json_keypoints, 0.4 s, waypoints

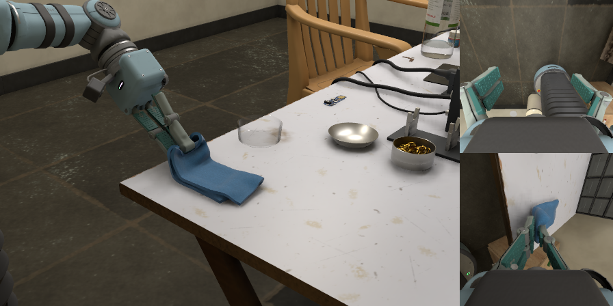R 394 -313 35, 0 -79 -62, 1 -62 79, 7. L 552 212 261, 0 0 -100, 0 -100 0, 120. Camera -106 -857 395, 66 59 -45, 67 -74 0
{"right": {"points": [393.9, -218.3, 108.8, 393.8, -304.5, 24.3, 394.1, -320.9, 45.1]}, "left": {"points": [552.0, 212.1, 381.2, 552.0, 142.2, 261.1, 552.1, 282.2, 261.2]}}

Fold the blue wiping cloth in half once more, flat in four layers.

{"right": {"points": [398.3, -213.5, 106.6, 395.1, -301.0, 23.5, 394.5, -316.2, 43.3]}, "left": {"points": [551.8, 212.1, 380.5, 551.8, 142.2, 260.4, 551.9, 282.2, 260.5]}}
